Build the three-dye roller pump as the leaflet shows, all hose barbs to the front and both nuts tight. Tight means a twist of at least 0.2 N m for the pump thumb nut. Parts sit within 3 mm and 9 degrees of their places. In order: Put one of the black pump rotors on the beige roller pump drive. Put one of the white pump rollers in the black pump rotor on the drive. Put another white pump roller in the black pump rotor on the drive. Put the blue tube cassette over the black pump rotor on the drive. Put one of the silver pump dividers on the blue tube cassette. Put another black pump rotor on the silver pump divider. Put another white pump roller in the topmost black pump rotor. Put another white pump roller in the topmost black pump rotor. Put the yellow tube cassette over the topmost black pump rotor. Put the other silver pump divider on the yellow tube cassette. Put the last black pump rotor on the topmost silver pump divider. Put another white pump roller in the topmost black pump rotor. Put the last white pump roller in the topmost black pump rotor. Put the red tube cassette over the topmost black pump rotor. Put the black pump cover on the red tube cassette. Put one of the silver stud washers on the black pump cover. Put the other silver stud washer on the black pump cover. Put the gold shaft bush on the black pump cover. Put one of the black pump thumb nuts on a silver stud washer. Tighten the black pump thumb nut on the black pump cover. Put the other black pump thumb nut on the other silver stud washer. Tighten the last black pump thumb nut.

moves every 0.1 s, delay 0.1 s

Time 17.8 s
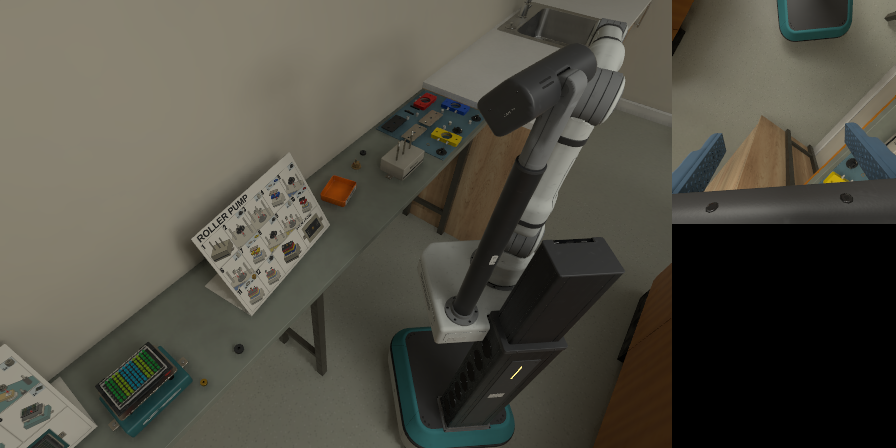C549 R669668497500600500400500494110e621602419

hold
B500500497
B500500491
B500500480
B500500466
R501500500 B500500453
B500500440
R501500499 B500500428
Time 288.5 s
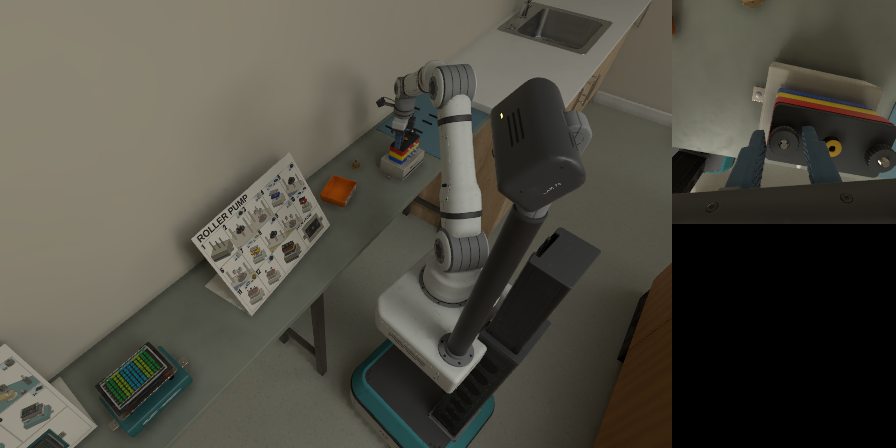C549 R559731548500600500529500596033e570626469

R500500500500440500500
R500500500500440500500
R500500500500440500500
R500499500500440500500
R500499500500441499500
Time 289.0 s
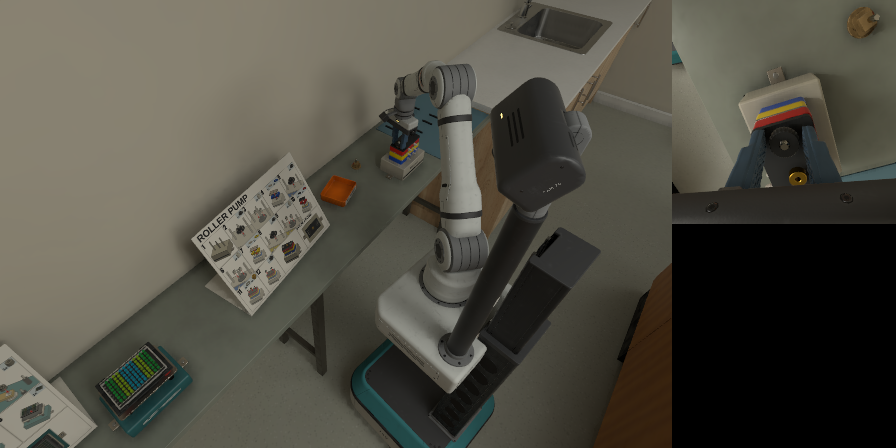C549 R559731548500600500431500573033e570626468

R501500500500441499500
R500500500499440500500
R500500500499440500500
R500500500500440500500
R500500499500440500500
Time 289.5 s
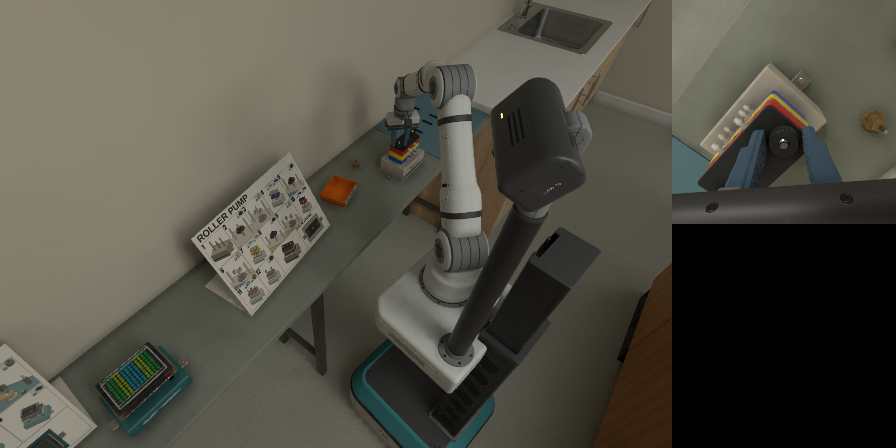C549 R559731548500600500403500477033e570626469

R500499500500440500500
R500500500500440500500
R500500500500440500500
R500500500500440500500
R501499500500440500500
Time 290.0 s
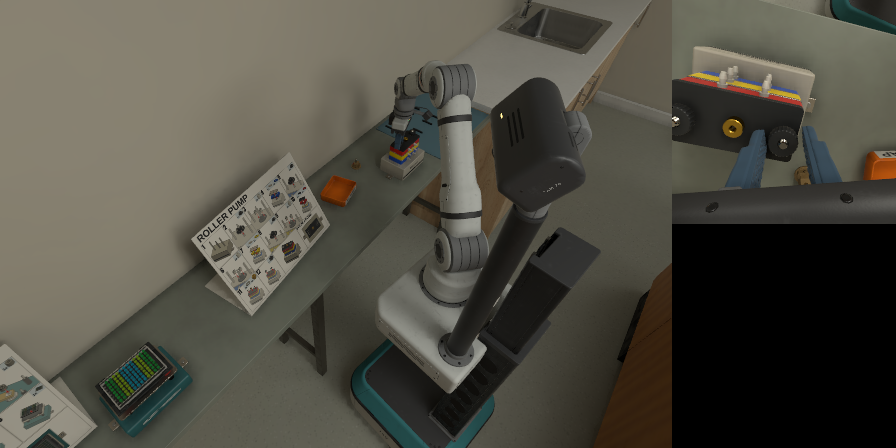C549 R559731548500600500472500404033e570626468

R500500500500440499500
R500500500500441499500
R500500500500441500500
R501500500500440500500
R501500500500440500500
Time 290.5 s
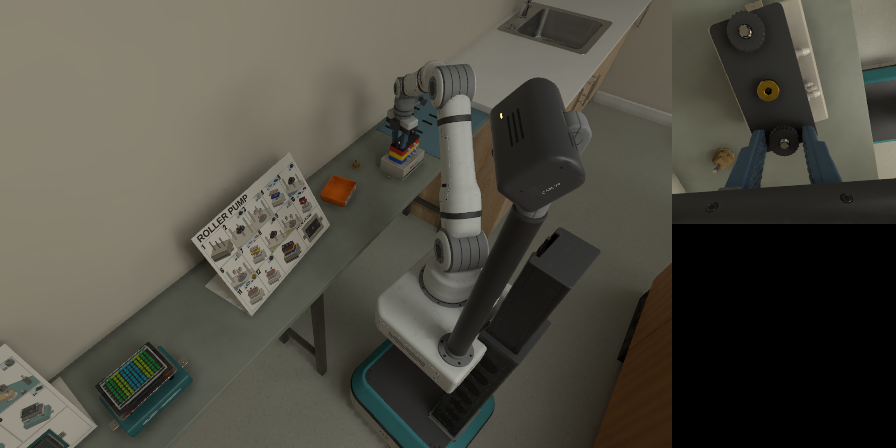C549 R559731548500600500569500428033e570626469

R499499499500440500500
R499500500500453500479
R500500500500475500500
hold
hold
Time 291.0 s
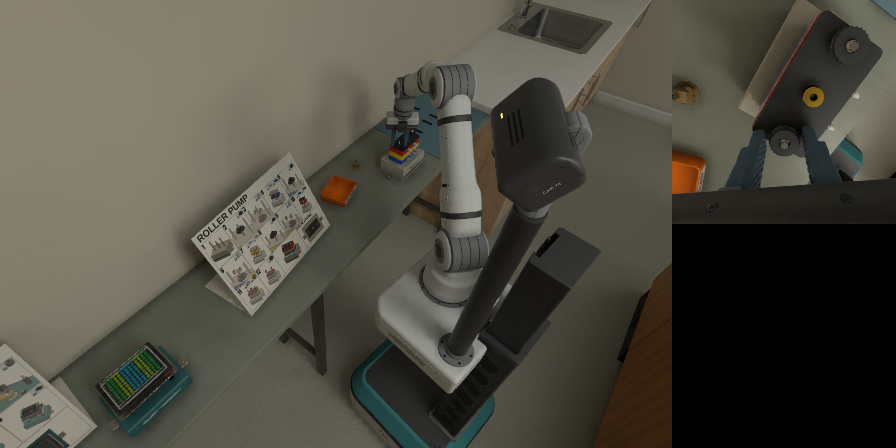C549 R559731548500600500600500495029e570626468

hold
hold
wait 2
R500499500500523500500
R500499500500547500500
R500499500500559500500
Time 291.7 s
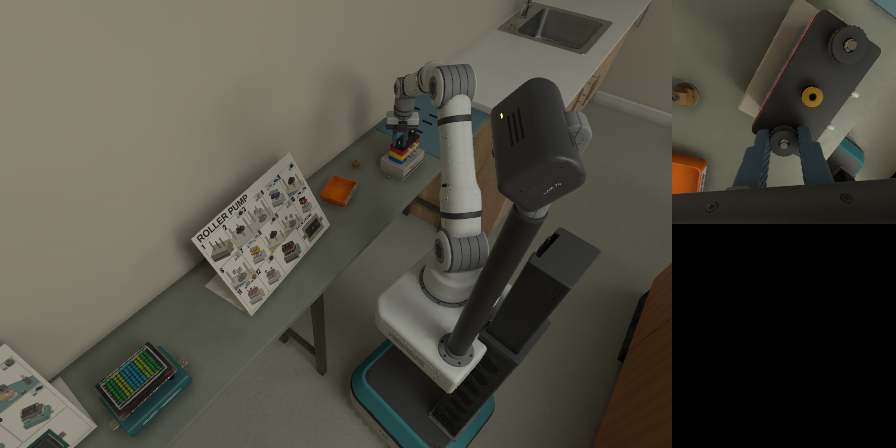C549 R559731548500600500599500484025e570626468

R500499500500559500500
R500499500500559500500
R500499500501560500500
R500499500501560500500
R500500500501560500500
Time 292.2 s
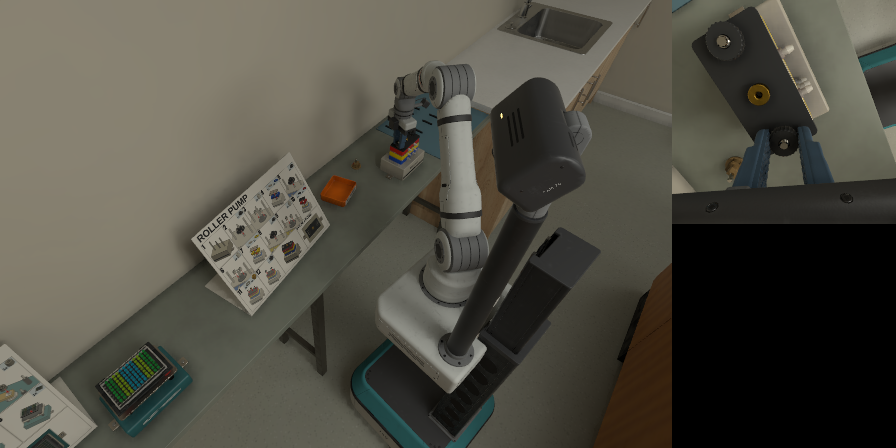C549 R559731548500600500536500407025e570626469

R500500499500560500500
R500500499500560500500
R500500499501560500500
R500500499501560500500
R500500499500560500500
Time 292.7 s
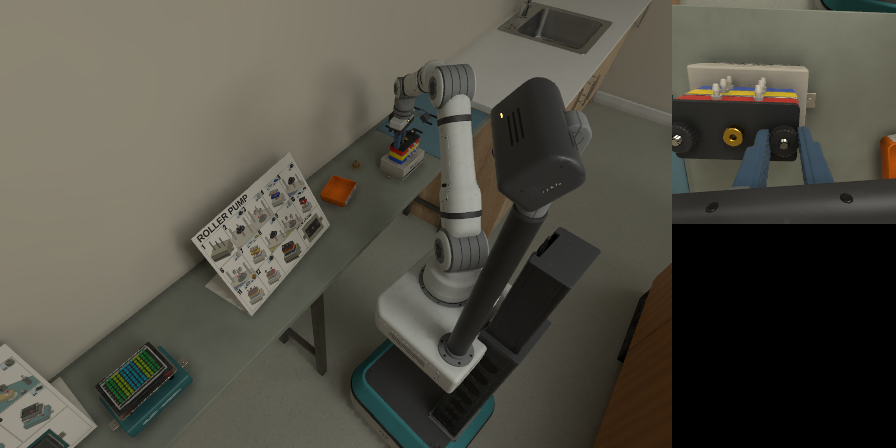C549 R559731548500600500437500422025e570626469

R500500499500560500500
R500500499500560500500
R500500499500560501500
R500500499500560501500
R500500499500560500500
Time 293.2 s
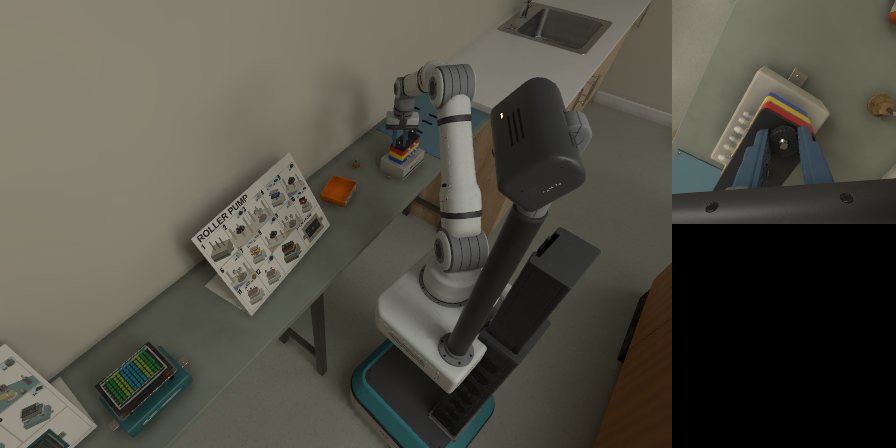C549 R559731548500600500401500516025e570626469

R500500499500560500500
R500500499500560500500
R500500499501559500500
R500500499501559500500
R500500499501560500500
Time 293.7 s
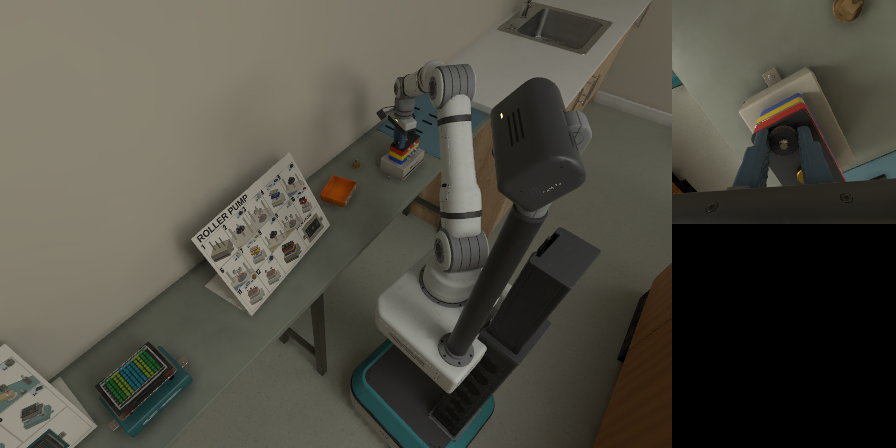C549 R559732548500600500465500594025e570627469

R500500499500560500500
R500500499500560500500
R500500500501560500500
R500500500501560500500
R500500500501556500500
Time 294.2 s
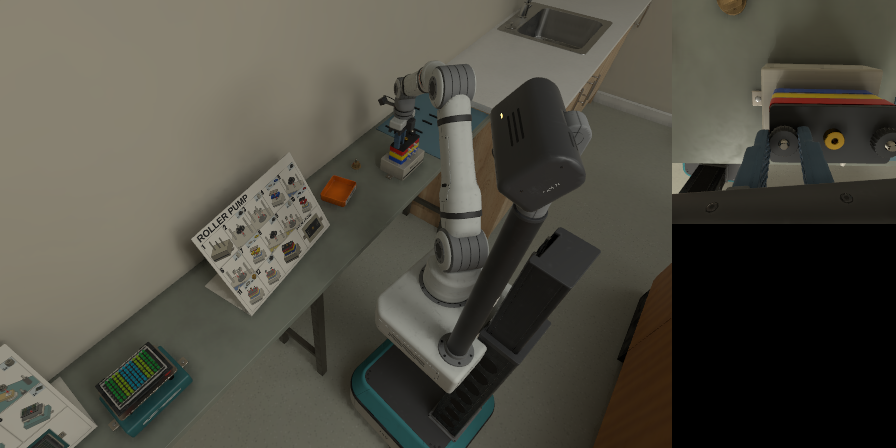C549 R559732548500600500564500577025e570627469

R500500500500536500500
R500500500500515500500
hold
hold
R500500500500500500515
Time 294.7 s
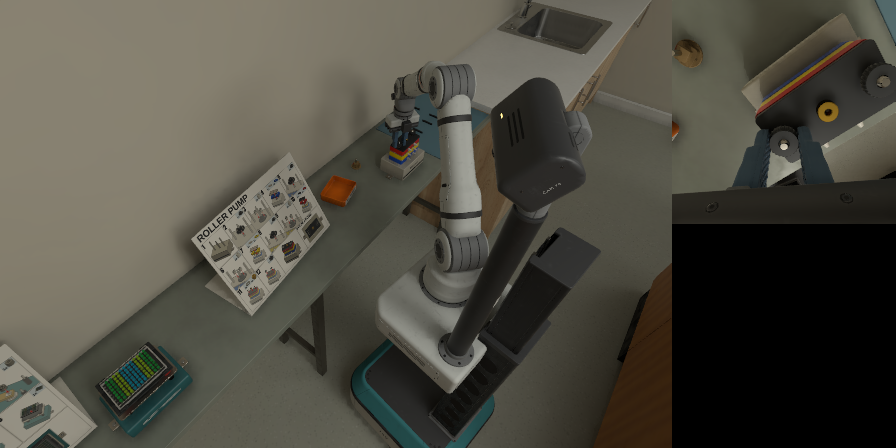C549 R559732548500600500594500533025e570627469

R500500500500500500508
hold
hold
R500499500500496500500
R500499500500476500500
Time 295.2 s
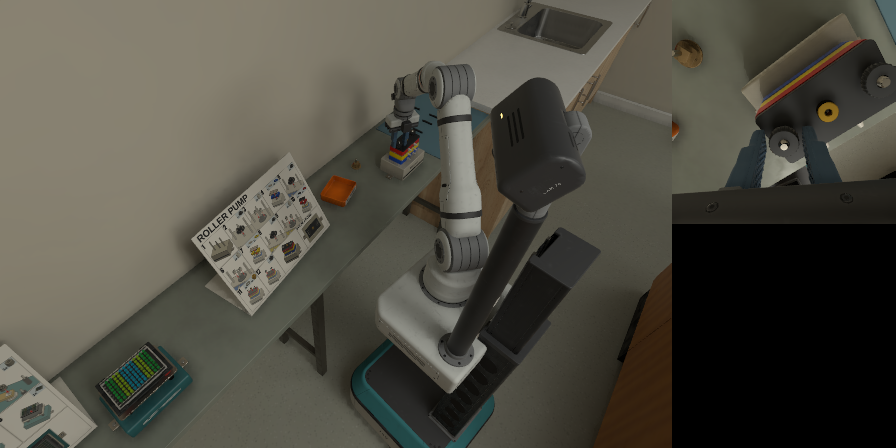C549 R559732548500600500594500533033e570627469

R500499500500455500500
R500500499500443500500
R500500499500441500500
R500500500500440500500
R500500500500440500500
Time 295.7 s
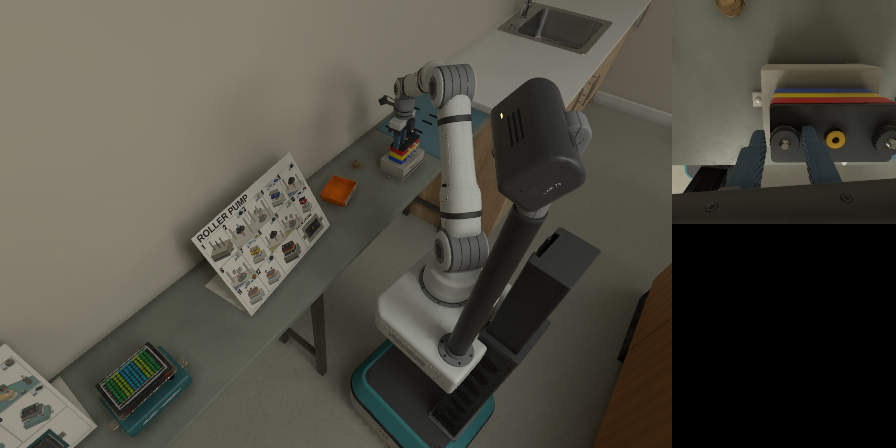C549 R559732547500600500548500587033e570626468

R500500500500440500500
R500500500499440500500
R500499500499440500500
R500500500500440500500
R501500500500440500500
